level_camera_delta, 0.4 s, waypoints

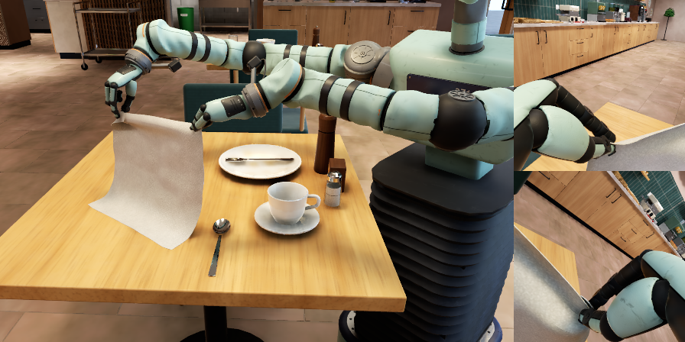R -313 285 896, -16 98 -15, -59 -22 -78, 0, tips 15 33 103, 14 44 104, 6 38 53. L -119 268 762, -66 63 42, 62 13 77, 0, tips 9 -35 105, 15 -42 105, 5 -38 53. Camera 492, 0 43 90, 100 0 0

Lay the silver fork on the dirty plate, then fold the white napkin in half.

R555604579500493488500t500512495i502489495m500500500 L561608584474512476500t505481492i502517492m500500500
